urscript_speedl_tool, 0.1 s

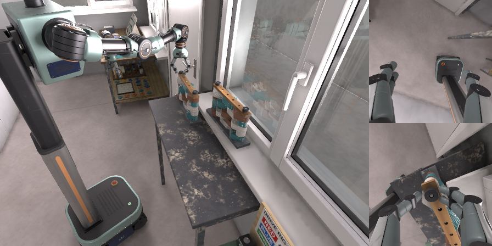R -24 581 1237, 0 100 0, 100 0 -4, 34, tips 0 -26 146, 12 25 146, -12 25 147. L -478 659 1379, 0 100 0, 65 0 -76, 126, tips 0 75 145, 12 -74 147, -12 -74 147. Base. Camera 782, 0 62 78, 100 0 0

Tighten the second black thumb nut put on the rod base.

speedl(in_tool([-0.010, 0.002, -0.005, 0.00, 0.00, 0.00]), a=5) # right
rq_move(186) # right
set_thumb([0.000, 0.000, 0.000]) # right
set_index([0.000, 0.000, 0.000]) # right
set_middle([0.000, 0.000, 0.000]) # right
speedl(in_tool([0.000, 0.000, 0.000, 0.00, 0.00, 0.00]), a=5) # left
rq_move(0) # left
set_thumb([0.000, 0.000, 0.000]) # left
set_index([0.000, 0.000, 0.000]) # left
set_middle([0.000, 0.000, 0.000]) # left
set_base([0.000, 0.000, 0.00])
